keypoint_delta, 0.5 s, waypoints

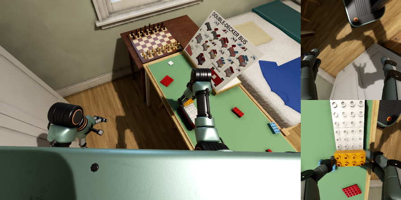R 214 702 354, 1 100 0, -90 0 -44, 57, tips 0 -39 145, 12 36 146, -12 35 146. L -252 620 148, 0 100 0, -38 0 -92, 126, tips 0 75 145, 12 -74 147, -12 -74 147. Base. Camera 816, 0 89 46, 100 0 0

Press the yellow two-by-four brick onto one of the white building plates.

R500512499486501493513501506t500532490i500474493m500474493 L500500500 B500500500
